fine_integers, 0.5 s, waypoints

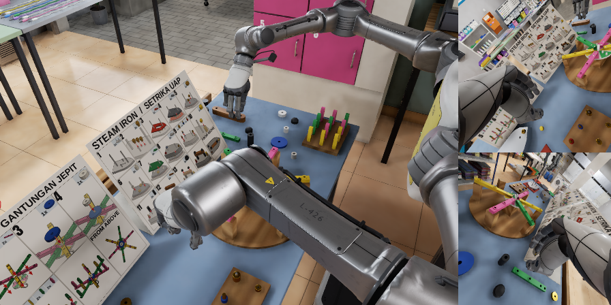R 664 -16 132, -1 5 -100, -6 100 5, 28, tips 15 28 134, 26 73 136, 7 73 135, -11 44 71. L 483 533 244, 0 0 -100, -92 40 0, 32, tips 15 -27 134, 25 -75 135, 7 -75 135, -11 -44 71. Base. Camera 205 849 804, 38 -65 -66, -87 -48 -2
66389,-1646,13195,962,-31334,-857,2809,1495,2847,13394,2566,7256,13555,714,7294,13549,-1078,4358,7112,48349,53267,24383,-17195,26268,-22,3223,1461,-2654,13417,2535,-7478,13508,675,-7515,13540,-1080,-4357,7137,0,0,0

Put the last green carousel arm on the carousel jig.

67833,-2170,4883,834,-31359,-786,2829,1448,2778,13409,2579,7296,13598,712,7310,13555,-1077,4358,7122,48356,53300,24367,-17190,26262,-35,3211,1439,-2577,13417,2534,-7399,13507,672,-7558,13539,-1078,-4358,7146,-2,4,6
